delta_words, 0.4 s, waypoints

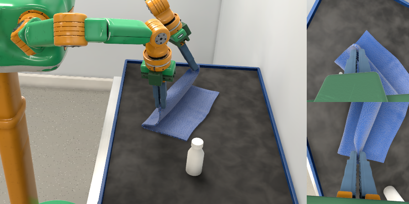R 52 703 974, 11 98 14, 96 -7 -26, 4. L 152 696 1164, 52 85 2, 39 -21 -90, 3. Camera 787, 3 58 81, 100 -5 0

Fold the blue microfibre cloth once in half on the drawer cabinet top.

R right 28 down 50 near 15 tipaway 1 tipright 2 close 2 L right 30 down 54 near 18 tipnear 2 cw 1 tipright 5 close 1
